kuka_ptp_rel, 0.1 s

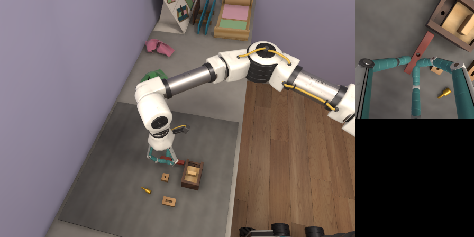R joints 102 38 -99 68 -84 90 128, 658 -223 48, -3 -3 -100, 14 99 -4, 9, tips 0 -15 199, 5 7 197, -6 7 197. Torso joints 280. Camera 548 173 846, 9 -59 -80, -99 -10 -3

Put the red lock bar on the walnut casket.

PTP_REL {A1 0.01, A2 -0.18, A3 -0.10, A4 -0.07, A5 -0.05, A6 0.22, A7 0.17}
GRIP(0.0)
